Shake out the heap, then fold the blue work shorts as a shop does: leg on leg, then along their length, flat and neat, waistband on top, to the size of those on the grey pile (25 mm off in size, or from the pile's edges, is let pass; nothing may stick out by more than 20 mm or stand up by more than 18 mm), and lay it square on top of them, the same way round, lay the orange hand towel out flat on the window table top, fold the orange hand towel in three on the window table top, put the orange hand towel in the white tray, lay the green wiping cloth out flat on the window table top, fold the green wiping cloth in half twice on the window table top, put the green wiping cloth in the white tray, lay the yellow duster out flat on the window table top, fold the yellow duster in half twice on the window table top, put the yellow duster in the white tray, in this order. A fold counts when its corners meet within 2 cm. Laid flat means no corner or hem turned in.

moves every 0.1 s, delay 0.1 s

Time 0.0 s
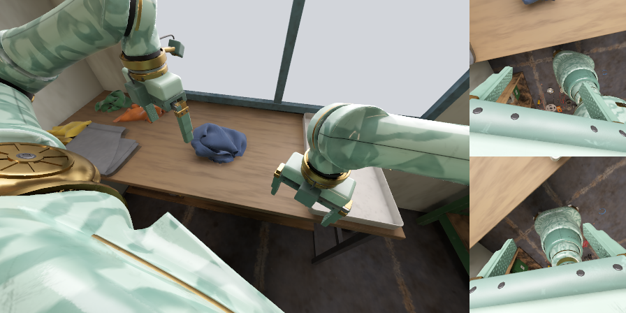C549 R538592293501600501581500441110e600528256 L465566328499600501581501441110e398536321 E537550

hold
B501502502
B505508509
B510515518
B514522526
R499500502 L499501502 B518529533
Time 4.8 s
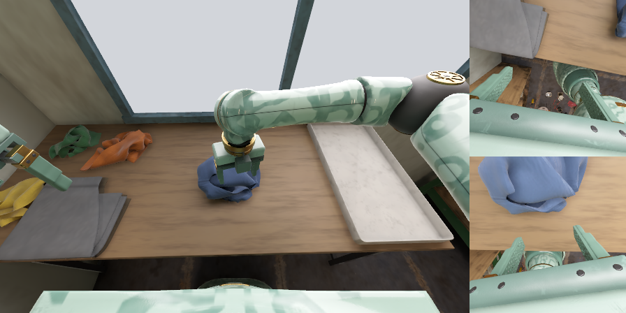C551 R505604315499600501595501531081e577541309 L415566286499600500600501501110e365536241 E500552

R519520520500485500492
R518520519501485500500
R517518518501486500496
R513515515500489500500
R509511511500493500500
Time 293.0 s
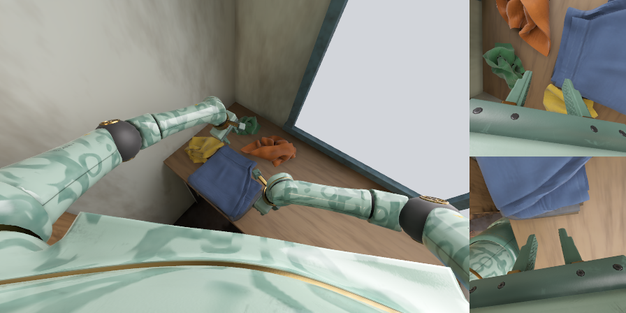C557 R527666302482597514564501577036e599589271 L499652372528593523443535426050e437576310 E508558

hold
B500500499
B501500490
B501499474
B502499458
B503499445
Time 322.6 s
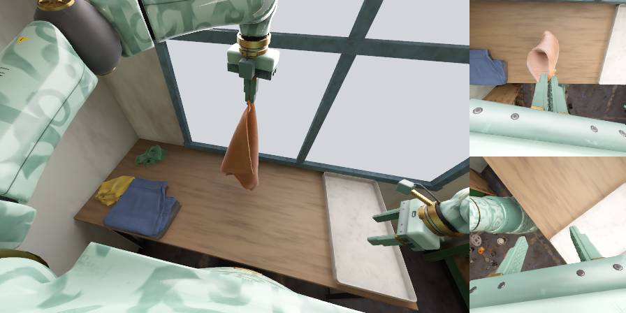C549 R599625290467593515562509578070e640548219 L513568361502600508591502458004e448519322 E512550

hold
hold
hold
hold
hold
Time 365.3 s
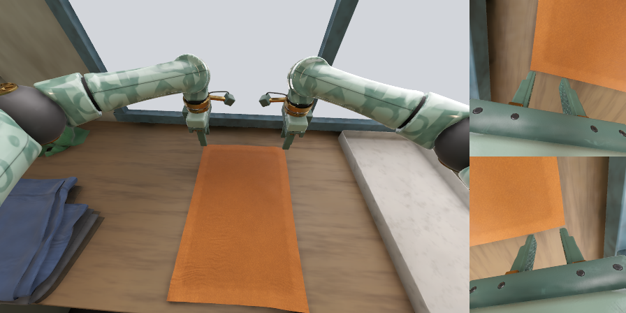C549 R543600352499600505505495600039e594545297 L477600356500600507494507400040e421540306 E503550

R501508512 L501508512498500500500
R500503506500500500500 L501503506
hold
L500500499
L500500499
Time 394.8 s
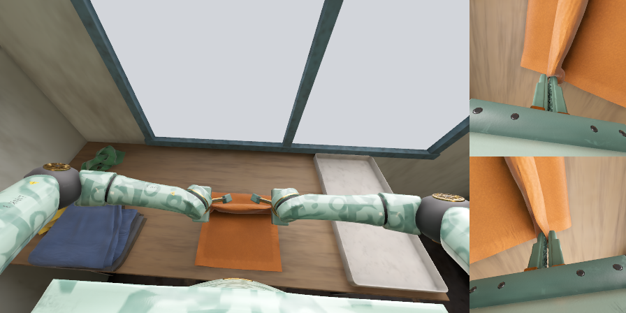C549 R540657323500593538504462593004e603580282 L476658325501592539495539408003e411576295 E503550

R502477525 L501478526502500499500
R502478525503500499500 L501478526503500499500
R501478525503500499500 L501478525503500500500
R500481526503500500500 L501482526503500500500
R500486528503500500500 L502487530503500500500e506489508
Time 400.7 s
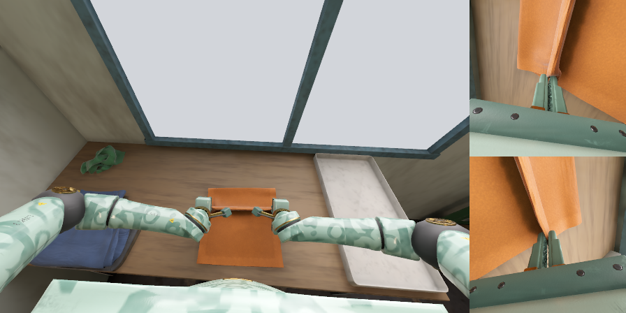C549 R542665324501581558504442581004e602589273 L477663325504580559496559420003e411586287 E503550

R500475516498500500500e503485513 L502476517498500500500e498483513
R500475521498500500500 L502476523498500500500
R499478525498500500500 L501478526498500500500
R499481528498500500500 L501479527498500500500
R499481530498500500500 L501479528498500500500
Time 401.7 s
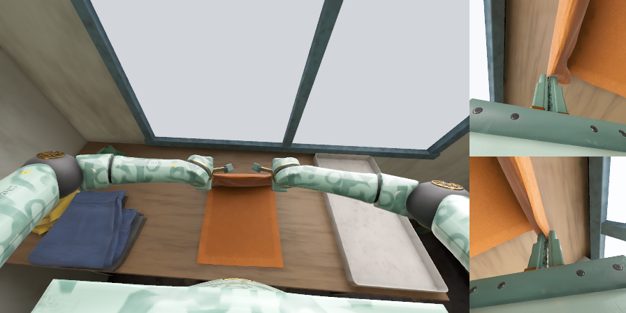C549 R542646351502585552504448585004e600577287 L478645352503585553495553415003e412571299 E503550

R503505531498500500500 L503506531498500500500
R502513527e481498511 L502513527
R501520523 L503521523
R501524519 L502527520
R502525516 L502527517
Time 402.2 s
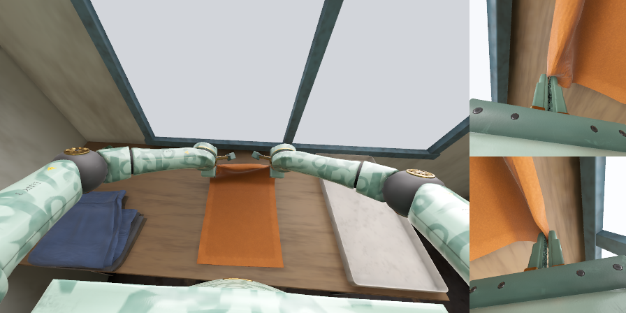C549 R543653366501587550504450587004e590575293 L479652367503586551495551414003e423572302 E503550

R501522510 L501523511
R500517503 L501517505
R500510499 L500509501
hold
L500500499
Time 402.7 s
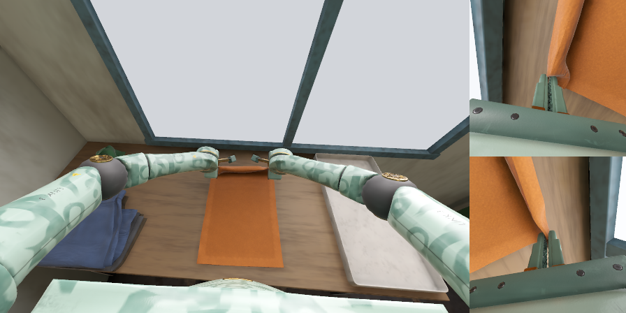C549 R544662370501586550504450586004e581580293 L480661371503586551495551414003e432577302 E503550

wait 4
L500499499
hold
hold
hold
R500501495 L500499496e498497502
R499501490501500500500 L500499492501500500500
R499502485502500500500 L499500488502500500500
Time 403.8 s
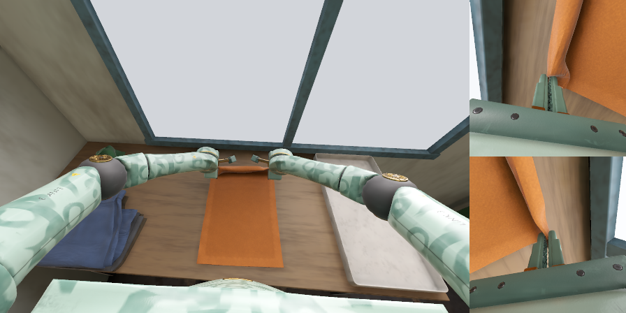C549 R543662369501587550504450586004e582580293 L480661370503586551495551414003e431576302 E503550

R498502481503500500500 L499501484503500500500
R499502478504500500500 L498501482504500500500
R499502477504500500500 L499501482504500500500
R499502477503500500500 L499501482503500500500
R498500478503500500500 L499501482503500499500
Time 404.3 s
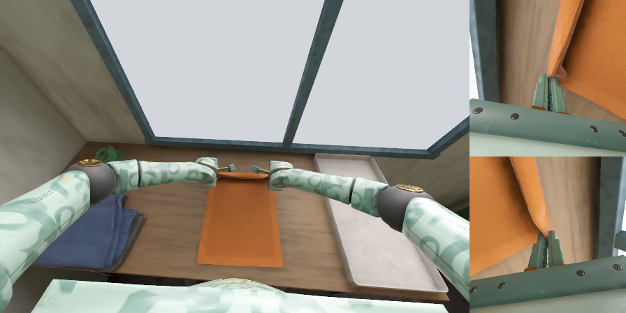C549 R543663359501584555504445583004e589583288 L479662363503583556495556417003e425578299 E503550

R498501478504500500500 L499502482504500499500
R499503479504500499500e509505490 L499502481504500500500
R499502479503500499500 L499504479503500500500
R499502479503500500500 L500504479503500500500
R498503478503500500500 L499504478503500500500
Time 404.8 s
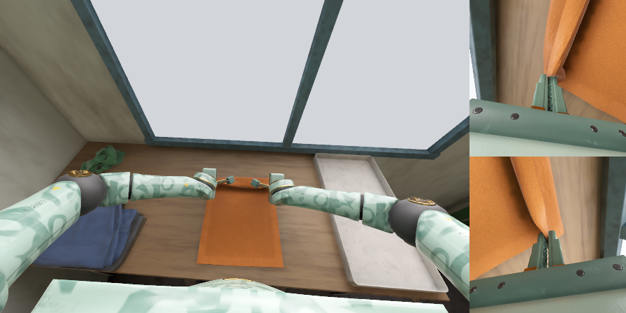C549 R542664348502580560504440580004e595586282 L479663352504579561496561421003e419582295 E503550

R498505478503500500500 L499504477503500500500e494507491
R498505479503500500500 L499504477503500500500
R498506479503500500500 L499505477503500500500
R498506478503500499500 L498505478503500500500
R498506479503500499500 L497505480503500500500
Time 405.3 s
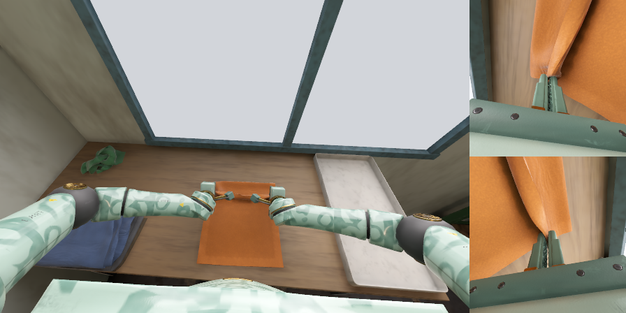C549 R541666336502577564504436577004e598591275 L478665340504576565496565424003e416587289 E503550

R499505483 L497504485
R500504488502500500500 L498503489502500500500
R500502494
hold
hold
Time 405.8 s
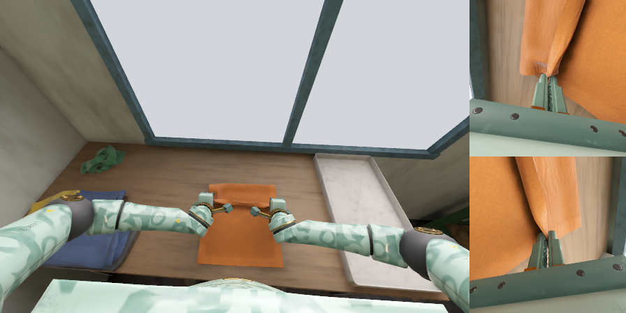C549 R541669329502574567503433574004e599594270 L477667333504574568496568427003e414590285 E503550

hold
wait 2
R500500497 L500501497
R501501494 L499501494
R501501490 L499502491
R501501488 L500502490e499502498
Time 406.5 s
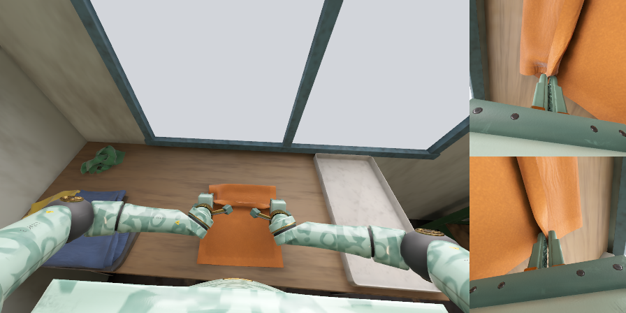C549 R541669327502575567503433574004e599594270 L477668332504574568496568427003e413590284 E503550

R501502489 L500502491
R501502492e502500499 L500501494
L500501496
hold
hold
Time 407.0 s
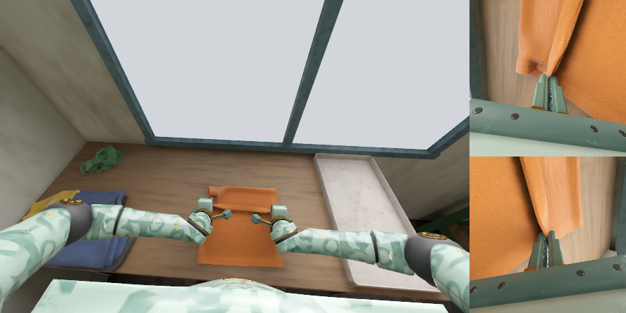C549 R542670323502575567503433574004e600595268 L477668328504574568496568427003e413591283 E503550

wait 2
R500499499500500500514 L499499499500500500514
R500498498500500500510 L499498499500500500512
R500497497 L499497498
R500497496500500500510 L500497498500500500508
R500496496 L500496497
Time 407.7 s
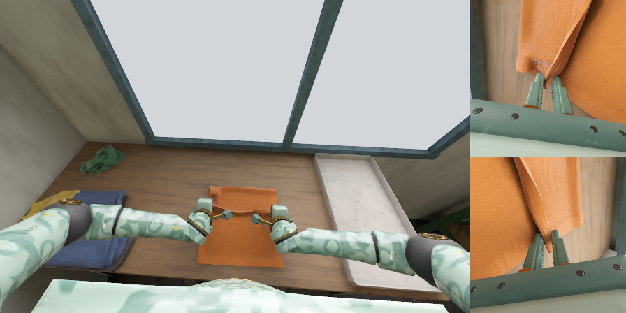C549 R542669322502575567503433575014e600594268 L477668328504574567496568426015e412591283 E503550

R500496496500500500506 L500496497500500500505
R500495494 L499495494
R499494490 L499493490
R499491485 L498490484
R499488481499500500504 L498489480499499500504
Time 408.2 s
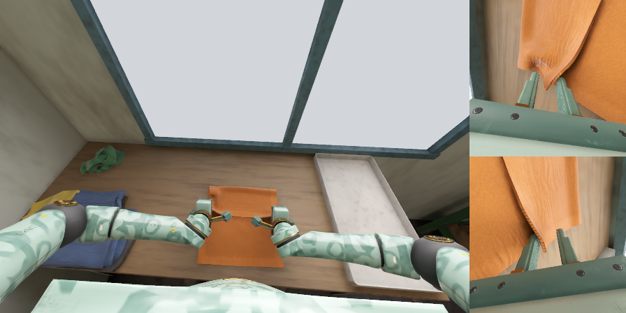C549 R541667319502575566503433575029e602594266 L477665325504574567496568426029e411591282 E503550

R499486478495500500500 L497487475495499500500e491497496
R499485477490500501504 L498486471490500501504
R499484476486500501500 L498485468486501501500
R500484474484500501500 L499485466484500501500
R500488473483500501500e506493503 L500487466483500501500
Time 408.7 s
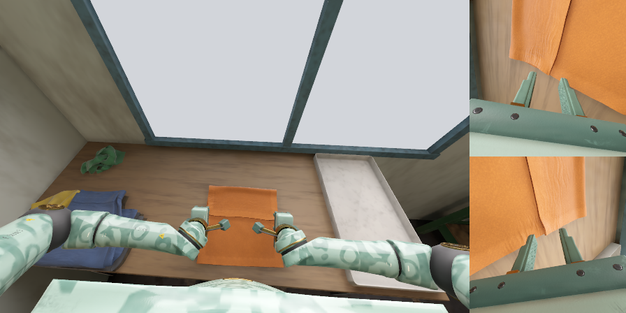C549 R541659308501583556504444583037e607593263 L476658311504582557495557418037e405590279 E503550

R499494472482500501500 L500492466482500502500
R498500471482500501500 L499498469482500502500
R497504470482500501505 L499503470482500501506
R497505470482500500500 L499505469482500501500e501498504
R497504471482500501500 L499505469482500501497
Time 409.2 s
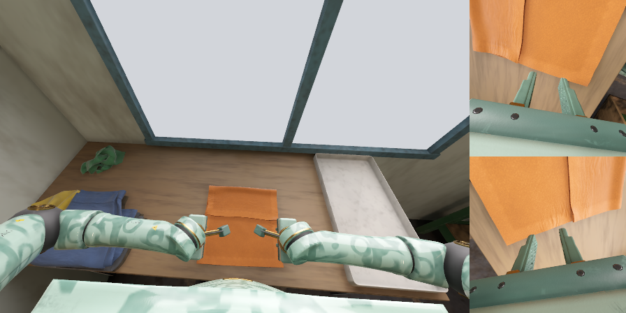C549 R541657292499596528504472596039e609591263 L475655294502596529495529404042e403589279 E503550

R498503477485500501500 L499504475486500501500
R499503484490501500500 L499502483490500501500
R499502491494500500500 L500501491494500501500
hold
R500499500500500500503 L500500500
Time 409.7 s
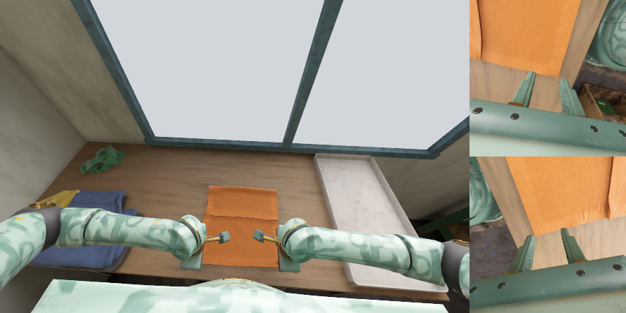C549 R540658282499600505504495600042e609591264 L475657282501600507494507400039e404588280 E503550

hold
R500500500500500500494
hold
hold
hold
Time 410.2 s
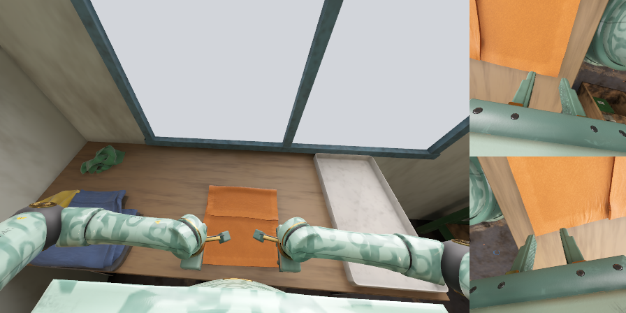C549 R540658282499600505504495600039e609591264 L475657282501600507494507400039e404588280 E503550

R500503498499500500500 L500504499499500500500
R500508496 L499510497498500500500
R500514492498500500500 L499516495497500500500
R500517489497500500500 L499520493497500500500
R500518491497500500500 L500521494498500500500
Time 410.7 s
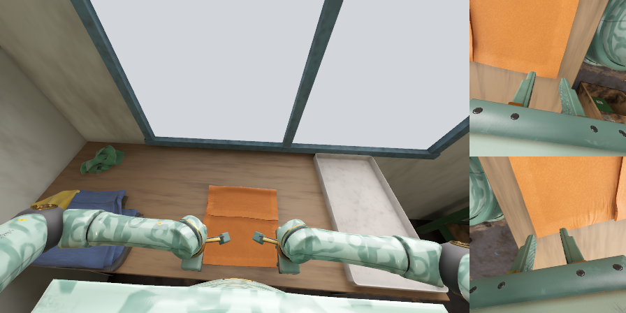C549 R540662280499600503504497600039e608592263 L475661281501600504494504400039e404589279 E503550

R500517495498500501500 L500519497498500500500
R500516498 L500516499
R500514498 L500514500
R499510498500500500500 L501510500
R500507499 L501506500
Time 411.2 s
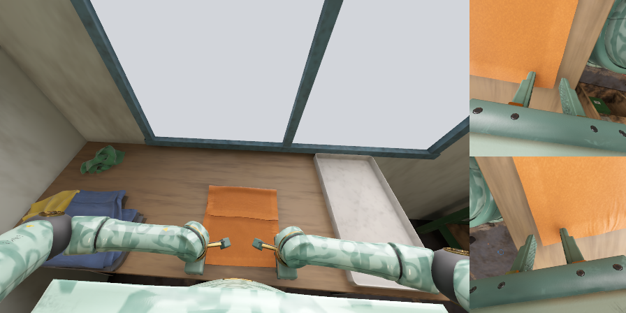C549 R540671277498600500504500600039e606594261 L475671280500600501494501400039e406592276 E503550

L500503500
hold
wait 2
R500502500 L500501500
L500502500
L500502500
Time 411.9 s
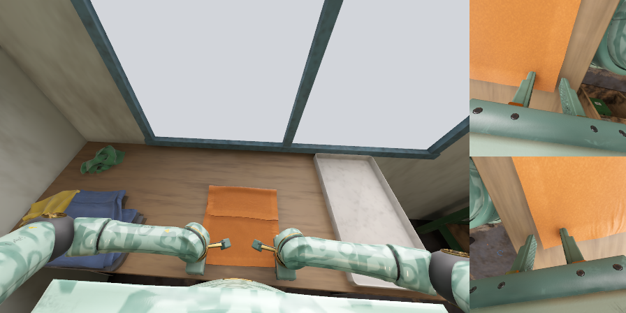C549 R540672277498600500504500600039e606595260 L475673280500600501494501400039e407593276 E503550

L500502500
hold
hold
hold
L500502500
hold
R501502500
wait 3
R500502500499500500495 L500502500500500500494
hold
R501502499
